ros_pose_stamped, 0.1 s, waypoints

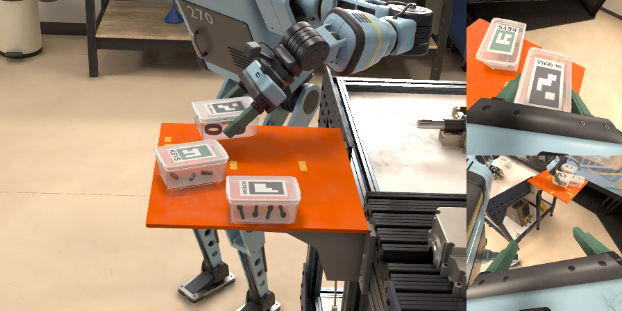R 341 -33 1204, 15 80 -58, 96 1 26, 110. L 544 472 1049, 63 -37 -68, -51 -86 0, 77. Camera 1505 1403 1724, -63 -60 -49, -70 71 4
right_pose: {position: {x: 0.3409, y: -0.0334, z: 1.2043}, orientation: {x: -0.583, y: -0.672, z: -0.395, w: 0.229}}
right_gripper: {position: 0.1100}
left_pose: {position: {x: 0.5435, y: 0.4720, z: 1.0491}, orientation: {x: 0.885, y: -0.241, z: 0.384, w: 0.105}}
left_gripper: {position: 0.0772}

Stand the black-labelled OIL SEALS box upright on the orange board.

right_pose: {position: {x: 0.3407, y: -0.0336, z: 1.2044}, orientation: {x: -0.583, y: -0.672, z: -0.395, w: 0.229}}
left_pose: {position: {x: 0.5431, y: 0.4719, z: 1.0254}, orientation: {x: 0.885, y: -0.239, z: 0.385, w: 0.104}}
left_gripper: {position: 0.0694}
